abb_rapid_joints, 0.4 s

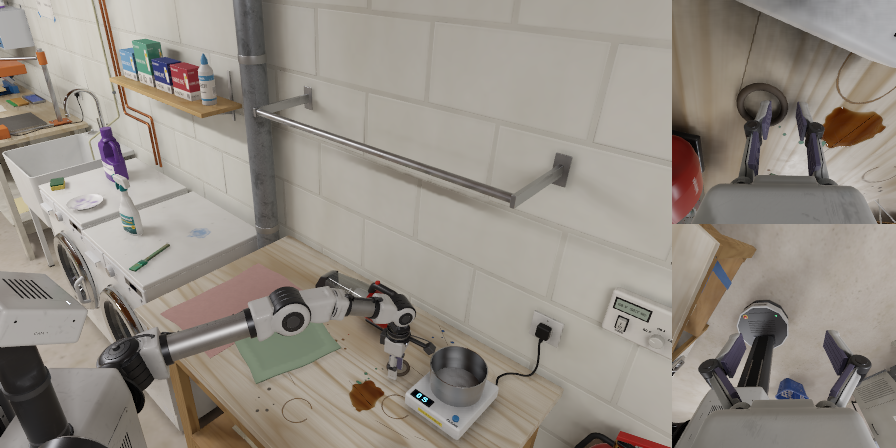R joints 155 0 87 0 -67 0, 564 -247 292, 0 0 -100, 0 -100 0, 96. L joints 103 21 33 -5 -69 -47, 709 482 24, 0 0 -100, -47 -88 0, 33. Torso joints 647. Camera 551 -549 1100, -1 87 -50, 100 0 -1
T_ROB_R: MoveAbsJ [154.6,0.0,87.3,0.0,-67.2,0.0], vmax, fine, tool0;
T_ROB_R: g_MoveTo 96.0;
T_ROB_L: MoveAbsJ [103.0,20.8,32.8,-5.2,-69.3,-46.6], vmax, fine, tool0;
T_ROB_L: g_MoveTo 32.5;
Set_torso [647.0];

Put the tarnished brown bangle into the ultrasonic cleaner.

T_ROB_L: MoveAbsJ [101.3,20.8,31.5,-4.6,-69.0,-46.9], vmax, fine, tool0;
